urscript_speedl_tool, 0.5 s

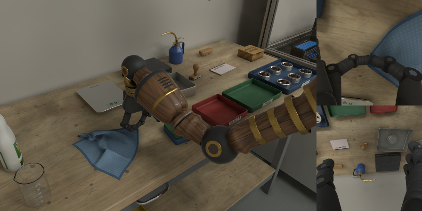R 225 196 1053, 0 100 0, -79 0 -61, 126, tips 0 -75 145, 23 74 147, 0 74 147, -23 74 147. L -73 590 746, 0 100 0, -69 0 -72, 0, tips 0 11 129, 23 -89 140, 0 -4 131, -23 -89 140. Camera 1522, 0 55 83, 100 -1 0

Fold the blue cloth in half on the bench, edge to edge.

speedl(in_tool([0.000, 0.000, 0.000, 0.00, 0.00, 0.00]), a=5) # right
rq_move(0) # right
set_thumb([0.000, 0.000, 0.000]) # right
set_index([0.000, 0.000, 0.000]) # right
set_middle([0.000, 0.000, 0.000]) # right
set_ring([0.000, 0.000, 0.000]) # right
speedl(in_tool([0.022, 0.036, -0.044, 0.04, -0.10, -0.22]), a=5) # left
rq_move(255) # left
set_thumb([0.000, 0.000, 0.000]) # left
set_index([0.000, 0.012, 0.006]) # left
set_middle([0.000, 0.000, 0.000]) # left
set_ring([0.000, 0.007, 0.005]) # left
